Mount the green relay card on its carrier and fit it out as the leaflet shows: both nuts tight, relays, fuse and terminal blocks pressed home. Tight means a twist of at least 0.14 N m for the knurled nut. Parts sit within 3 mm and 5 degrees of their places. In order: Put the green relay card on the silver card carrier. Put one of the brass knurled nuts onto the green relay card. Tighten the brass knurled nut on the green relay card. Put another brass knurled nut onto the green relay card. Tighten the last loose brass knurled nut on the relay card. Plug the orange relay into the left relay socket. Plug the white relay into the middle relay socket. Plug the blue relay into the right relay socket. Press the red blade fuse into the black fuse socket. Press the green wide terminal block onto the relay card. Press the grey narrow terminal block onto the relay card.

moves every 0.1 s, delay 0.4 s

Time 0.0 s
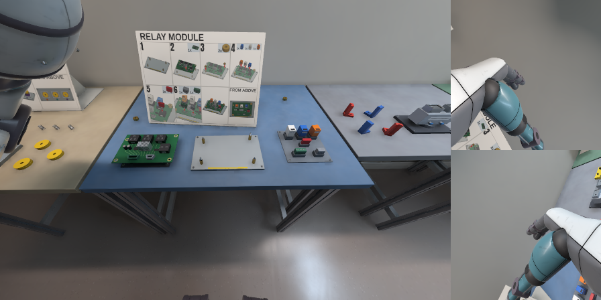C551 R584496340437522575577530556119t521486652i530630654m506630655e664561245 L478484370563512577577501436119t521513652i530370654m506370654e377550310

hold
B497498501
B488492504
B477484509
B465476514
B456470517
B450466519
B448465520
B449465521
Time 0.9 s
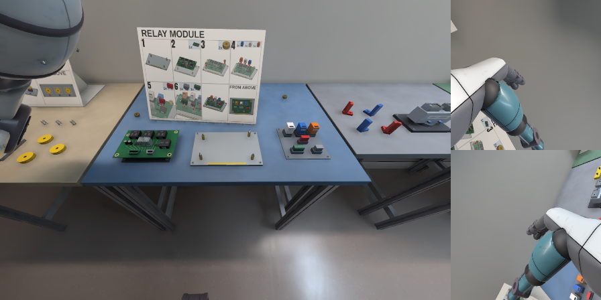C551 R584497340437523574577531556119t521486652i530630654m506630655e664560245 L478484371563512576577501436119t521513652i530370654m506370654e377550309

B452467519
B458471517
B467478513
B478485509
B490493504
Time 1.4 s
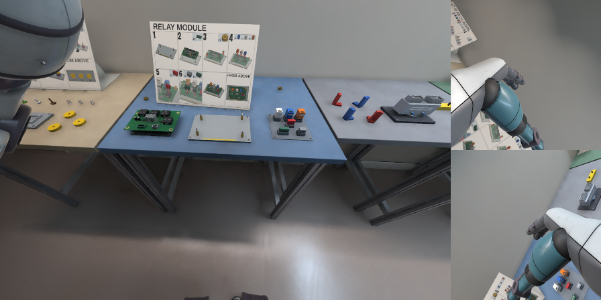C551 R584496340437522575577530556119t521486652i530630654m506630655e663561247 L478484370563512576577501436119t521513652i530370654m506370654e376550313

hold
hold
hold
hold
hold
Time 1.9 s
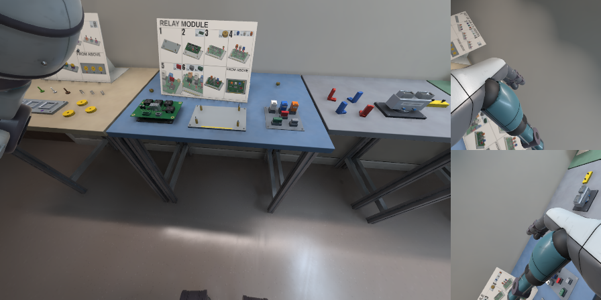C551 R584496340437522575577530556119t521486652i530630654m506630655e664561246 L478484370563512577577502436119t521514652i530370654m506370654e377550311

hold
hold
hold
hold
hold
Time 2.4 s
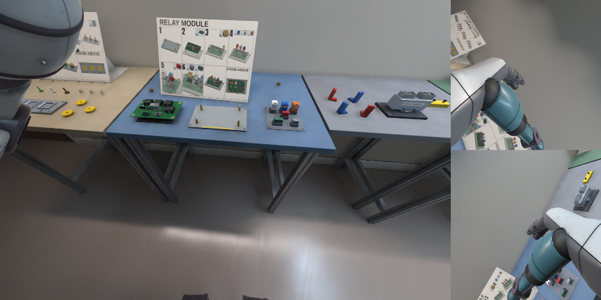C551 R584496340437522575577530556119t521486652i530630654m506630655e664561245 L478484370563512577577501436119t521514652i530370654m506370654e377550310

R500498499 L500498499e507507503
R500492499e498496502 L500492499e526523511
R500484499e497490504 L501484499e543531516
R500477500e496484506 L501476500501500500500e553528516
R500471500e496479508 L501471500e557520514
R500470499501500500500e496478508 L500471500e555512511
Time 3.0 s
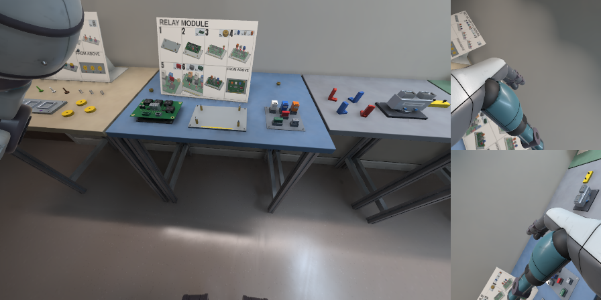C551 R584496340437522575577530556119t521486652i530630654m506630655e664561246 L478484370563512576577501436119t521514652i530370654m506370654e381555312

R500475499e496481505 L500475500e546506507
R500479500e496483504 L500478501e540502504
R500480501e496484503 L500480501e536500501
R500479501e496483504 L501480501e541500500
R500480501e495484504 L501481501e548502499
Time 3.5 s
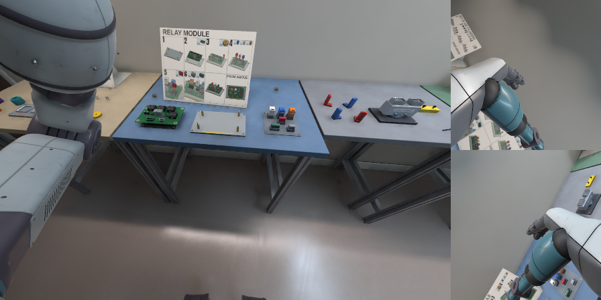C551 R584494342437522575577530556119t521486652i530630654m506630655e662561252 L478481372564512576576502436119t521514652i530370654m506370654e406573321

R500485501499500500500e495487503 L501485501e553505496
R501493501e495495502 L501494502e552511494
R501499501e497501502 Le537510495
hold
L500500501500499500500
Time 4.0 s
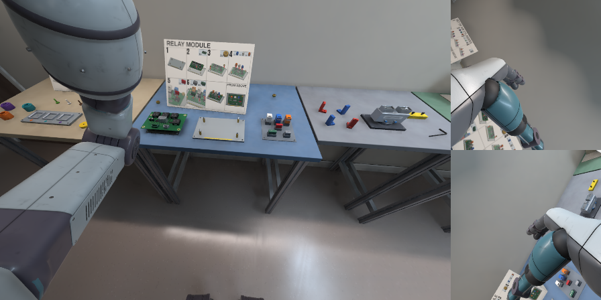C551 R585495345437522575577530556119t521486652i530630654m506630655e660565257 L478482376564512576577502436119t521514652i530370654m506370654e428586323

L499499500
hold
hold
Li498500500m500512500
Li495500500m500542491
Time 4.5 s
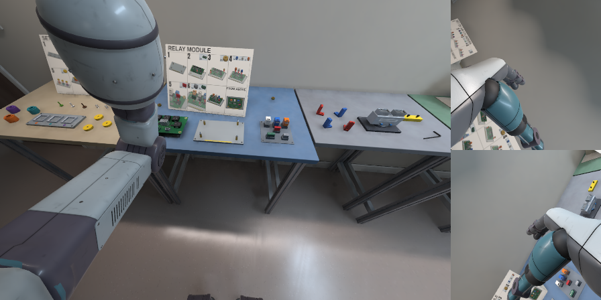C551 R585497346437523575577531556119t521486652i530630654m506630655e659567258 L478485377563512577577502436119t521514652i530370654m506370654e438591323

Li493500499m501567464
Li494500499m502560445
Lm501533454
Lm500510474
Lm501502489
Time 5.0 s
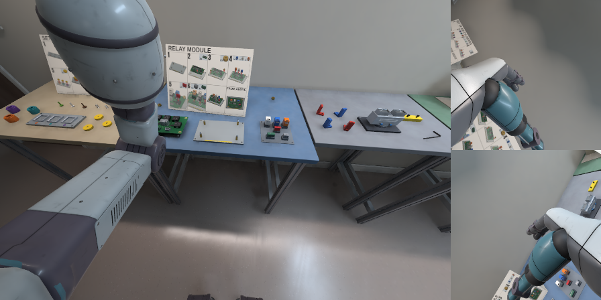C551 R585497346437523575577531556119t521486652i530630654m506630655e659567258 L478484377563512577577502436109t521514652i527371653m506398651e438591323

hold
hold
hold
hold
hold
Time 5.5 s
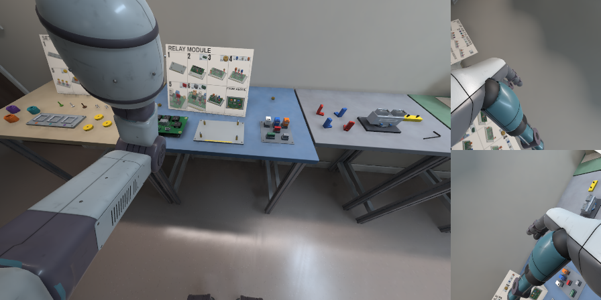C551 R585497346437522575577530556119t521486652i530630654m506630655e659567258 L478484377563512577577502436085t521514652i522371653m508445595e438591323

Ri498500500m500490500
Ri496500500m500463493
Ri493500499m501435468
Ri493500499m502438449
Rm503463448
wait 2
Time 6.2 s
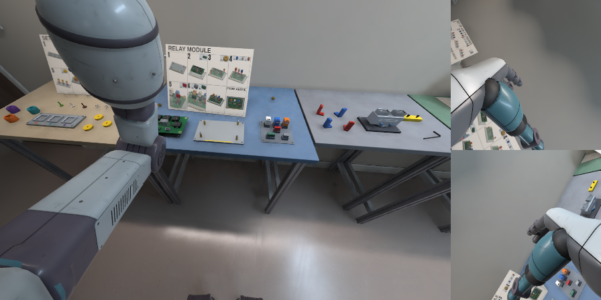C551 R585497346437522575577531556096t521486652i525629653m505577637e659567258 L478484377563512577577502436085t521514652i522371653m508446593e438591323

Rm500499496
hold
hold
hold
R499501501500499499500i500497501 L500501500500501500500i500502501
